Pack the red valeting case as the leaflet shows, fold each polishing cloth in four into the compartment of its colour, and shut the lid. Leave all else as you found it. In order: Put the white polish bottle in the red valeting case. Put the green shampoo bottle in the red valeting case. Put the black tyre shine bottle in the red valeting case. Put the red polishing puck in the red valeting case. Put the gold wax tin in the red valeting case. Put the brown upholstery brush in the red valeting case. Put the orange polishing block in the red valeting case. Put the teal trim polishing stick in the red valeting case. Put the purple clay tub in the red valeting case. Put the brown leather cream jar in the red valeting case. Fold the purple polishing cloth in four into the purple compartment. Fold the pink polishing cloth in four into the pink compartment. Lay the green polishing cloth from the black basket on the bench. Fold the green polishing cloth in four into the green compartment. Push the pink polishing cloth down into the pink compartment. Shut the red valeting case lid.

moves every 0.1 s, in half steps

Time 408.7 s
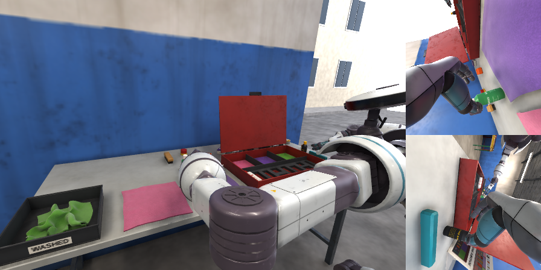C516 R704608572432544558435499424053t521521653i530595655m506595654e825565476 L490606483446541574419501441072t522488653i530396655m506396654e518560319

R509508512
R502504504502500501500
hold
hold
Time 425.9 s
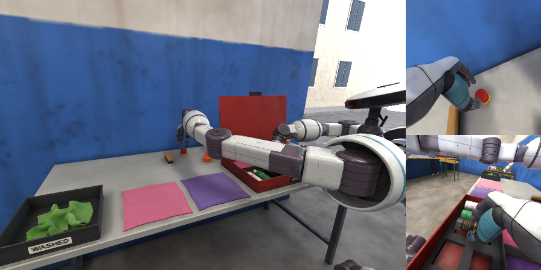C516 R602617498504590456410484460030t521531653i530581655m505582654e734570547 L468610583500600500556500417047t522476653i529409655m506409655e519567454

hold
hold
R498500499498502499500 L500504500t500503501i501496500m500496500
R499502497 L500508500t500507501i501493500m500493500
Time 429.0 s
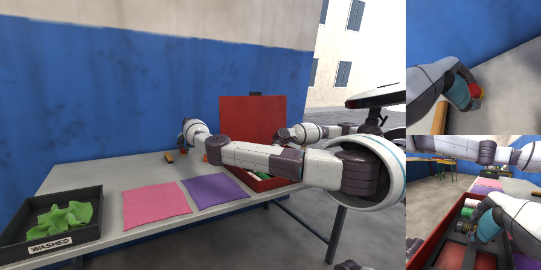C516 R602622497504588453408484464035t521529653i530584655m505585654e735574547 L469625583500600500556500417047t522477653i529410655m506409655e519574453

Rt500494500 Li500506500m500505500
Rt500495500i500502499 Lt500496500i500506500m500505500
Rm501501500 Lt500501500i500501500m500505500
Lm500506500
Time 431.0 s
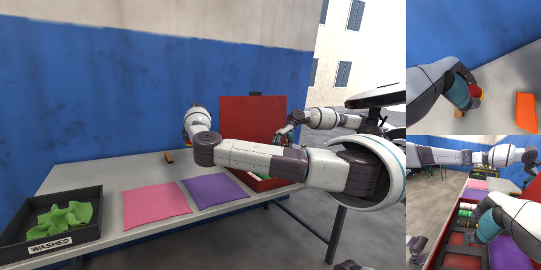C516 R623596514499590456403488477042t521527654i530589654m506589655e758559541 L481598562499600501556501417038t521474653i530415655m506415654e506564428

R574478563505512496500e571492469 L555482421498516499500
R574478563506514494500e567490467 L555482423498520499500
R575482562506516494500e567492464 L557486424498522496500
R577482563506516494500e567492460 L558484427498522496500e485494429
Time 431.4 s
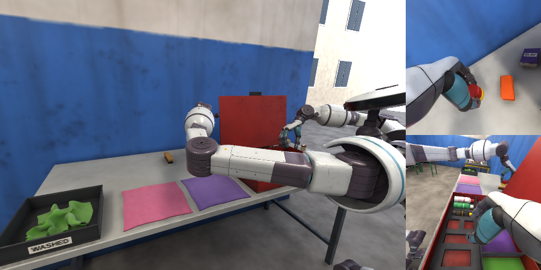C516 R639592527497592460401492488042t521527654i530589654m506589655e773557533 L493595545499600501543501410038t521474653i530415655m506415654e501565411

R578486561506516494500e564496461 L562488427498522496500e489494431
R578486561507516495500e561496459 L563488430499520497500e490498432
R578490561507516495500e555500460 L566494429497520498500e493502436
R577490563506516494500e552500461 L567492432497522498500e495498440
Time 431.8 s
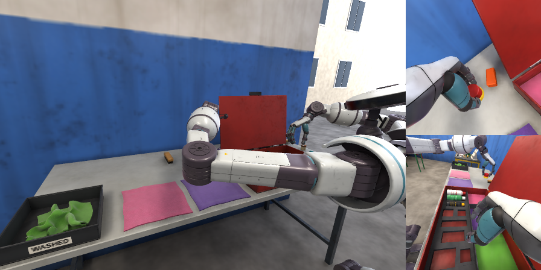C516 R655589541495593465400495500042t521527654i530589654m506589655e787557524 L507592531499600501529501404038t521474653i530416655m506415654e498565396

R577490563506516494500e547498462 L569494436499524497500e497498441
R577494563506516494500e541502464 L571498437499524497500e499502446
R576490564507516495500e540502466 L575496442497526498500e499500453
R576492564507516495500e534502469 L575498451497528498500
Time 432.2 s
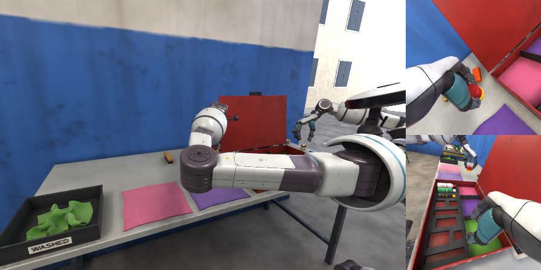C516 R670587552494595469401497511042t521527654i530589654m506589655e796557516 L520591519499600501514501401038t521474653i530416655m506415654e498564384

R572494567507518495500e530504471 L573500461499532497500
R569496569507518495500e523502476 L575502469499536497500
R568496571506518494500e518500480 L578504476497538498500
R567496573506518494500 L583504481497538498500
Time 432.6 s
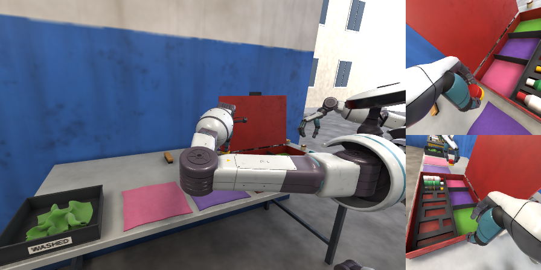C516 R685586567493596474403499524042t521527654i530589654m506589655e802558511 L536591512499600500489500401038t521474653i530416655m506415654e498565381

R565498576508520493500 L587506485499536497500
R557500581510522494500 L591506490499536497500
R548500585510522494500 L593508491499536497500
R539504589508524493500 L593508495498536499500e499502538
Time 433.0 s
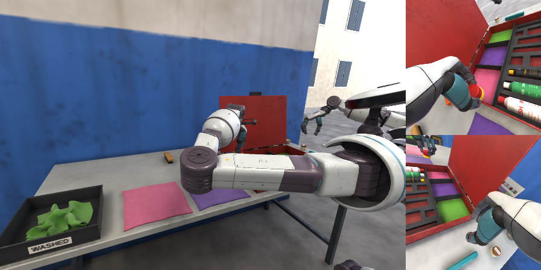C516 R699586587493598481408501540042t521527654i530589654m506589655e803558510 L557593508499600500461500408038t521474653i530416655m506415654e498566385

R528506592508524493500e484490516 L593510498498536499500e499500546
R521506595510522494500e478486522 L593510503499538497500e502504557
R517506595510520494500e473488526 L594510505499538497500e504508562
R511510594510520494500e469492530 L592512509499536497500e507508568
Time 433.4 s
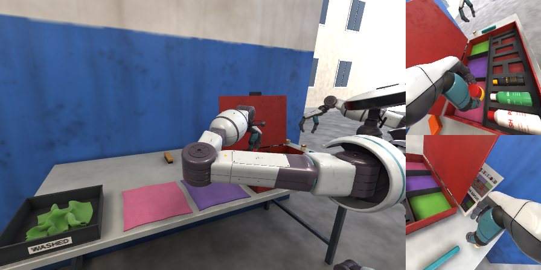C516 R703587607494599487416502554042t521527654i530589654m506589655e798556514 L577595509499600500438500422038t521474653i530416655m506415654e498566396

R505512595510522494500e465492533 L591512511500534500500
R500514597510522494500e459492536 L590516512500532500500
R494516598510520494500e452492539 L591518515499526497500
R488520597510520494500e448492542 L591522518499522497500
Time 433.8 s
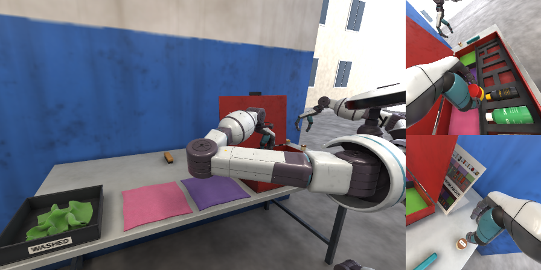C516 R704591627496600493426502567042t521527654i530589654m506589655e789555522 L596598512499600500423499437038t521474653i530416655m506415654e501568412

R481522597510522494500 L590526520501520498500
R476526594510520494500 L582534517500520500500
R472538590507514495500 L569546516500522500500
R468546583506508497500e430508541 L548550513501518498500
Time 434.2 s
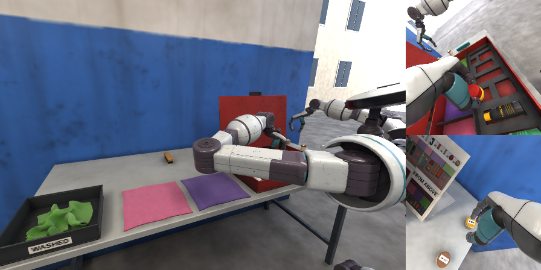C516 R700597647499600497434502575042t521527654i530589654m506589655e776555532 L613606515499600500414499449038t521474653i530416655m506415654e506572429

R471552575505506499500e431510539 L526554510e509526521
R474548561505504499500 L511546504e502516504
R477540549505504499500 L505532499
R482534536 L504522498
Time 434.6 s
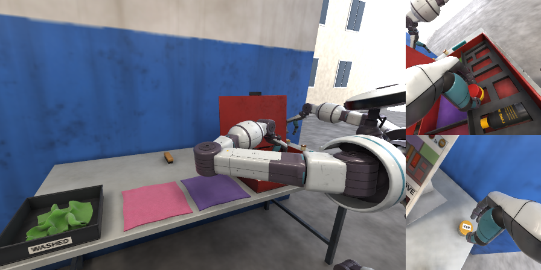C516 R695607659500600498437501577042t521527654i530589654m506589655e762557539 L615615516500600500413500451038t521474653i530416655m506415654e508576432

R485528526503502499500
R490518517503502499500
hold
hold
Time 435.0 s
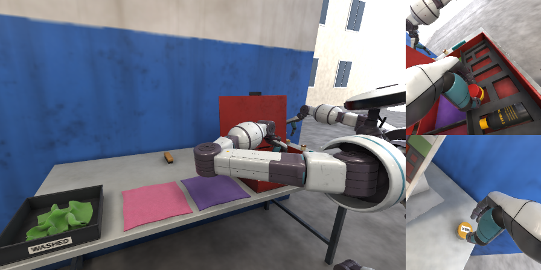C516 R694610662500600499438500578042t521527654i530589654m506589655e758559541 L615616516500600500413500451038t521474653i530416655m506415654e508577432

hold
hold
hold
Rt500498500i500502501m500502500
R497502501t500495500i500505501m500505500 L498502499
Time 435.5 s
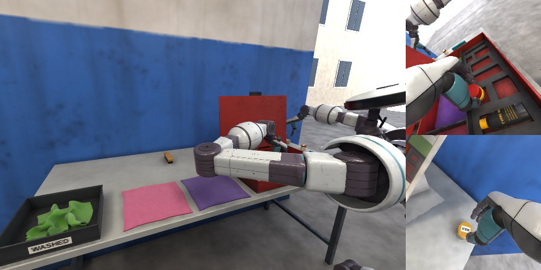C516 R694610662500600500438500578042t521527654i530590654m506589655e758559541 L615616516500600500413500451038t521474653i530416655m506415654e508577431

R497504501t500492500i500508501m500509500 L499504497
R497506501t500489500i500510500m500511500 L499504497497502501500
R498508499t500488500i500511500m500511500 L499506497
R498510499t500489500i500510500m500510500
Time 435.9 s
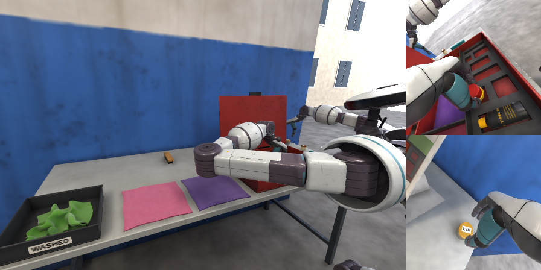C516 R693611662500600500438500578068t521514654i530602655m506602655e758560541 L615617516499600499413499452038t521474653i530416655m506415654e508577432

R497512498 L501506498
R496512500 L501506498
R496512500i500501499m500501499 L499506497
R497510501500498500500 L499504497497500501500
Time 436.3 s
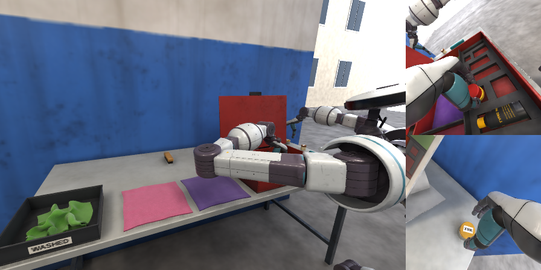C516 R692614662500600500437500578077t521509654i530606655m506607655e757561541 L615618515499600499413499452038t521474653i530416655m506415654e507578431

R498510499 L501506498
R498512499 L500506500
R498514499 L500506500
R500512500 L500506500
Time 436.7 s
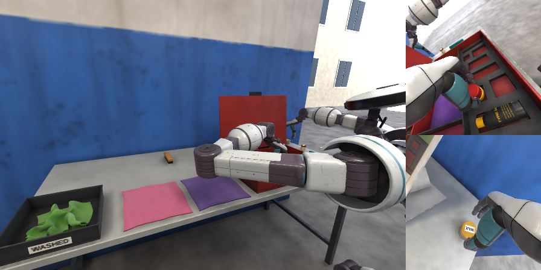C516 R692616662500600500437500578078t521509654i530607654m506607654e757562541 L615619515499600498413498452038t521474653i530416655m506415654e508579431

R500512500 L500506500
R500512500 L500506500
R500512500 L500506500
R500512500 L500506500t503488498i499509498m501502500
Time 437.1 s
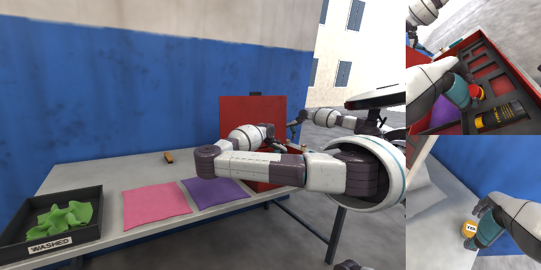C516 R692619662500600500437500578078t521509654i530607654m506607654e757563541 L615621515499600498413498452038t521474653i530416655m506415654e508579431

R500512500 L500506500
R500512500 L500506500
R500512500 L500504500
R500512500 L500504500
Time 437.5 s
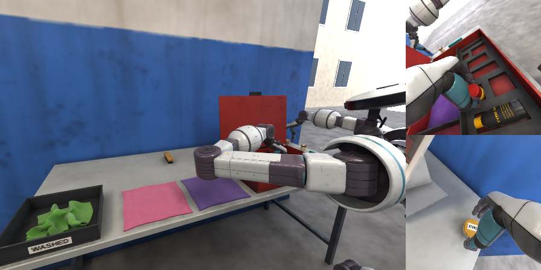C516 R692621662500600500437500578078t521509654i530607654m506607654e757565541 L615622515499600498413498452038t522474653i530415655m506415654e508580431

R500512500 L500506500
R500512500 L500506500
R500512500 L500506500
R500510500e501496498 L500506500
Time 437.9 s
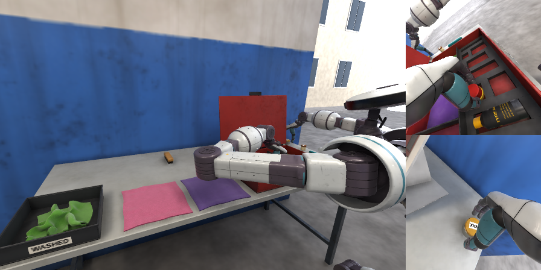C516 R692624662500600500437500578078t521509654i530607654m506607654e757566541 L615623515499600498413498452038t522474653i530415655m506415654e508581431

R500508500 L500506500
R500506500 L498506499
L498508499
L500500500t500488498i499509498
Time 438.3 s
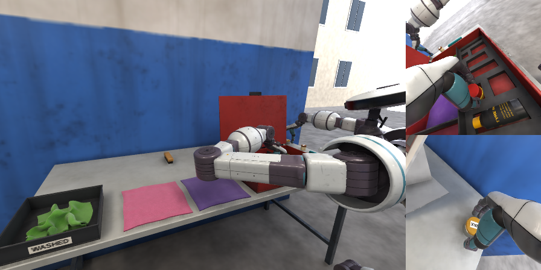C516 R692625662500600500437500578078t521509654i530607654m506607654e757566541 L615623515499600498413499452038t522474653i530415655m506415654e508581431

hold
R500498500
R500498500
hold
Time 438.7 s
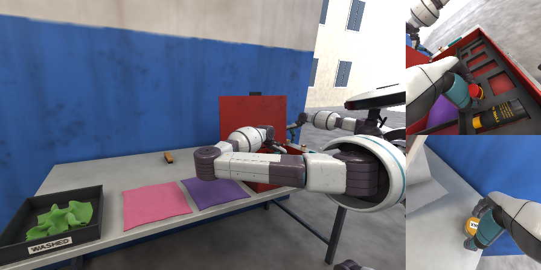C516 R692625662500600500437500578078t521509654i530607654m506607654e757565541 L615623515499600498413498452038t521474653i529415655m506415655e508581431

hold
Rt500499499i500499500
Rt500503499i500495500m500496500 Lt501495499i500504499m500501500
Rt500505500i500494501m500495501 Lt500501500i500499500m500499500
Rt500506500i500494500m500495500
Rt500506500i500495500m500495500 Li500499500m500499500
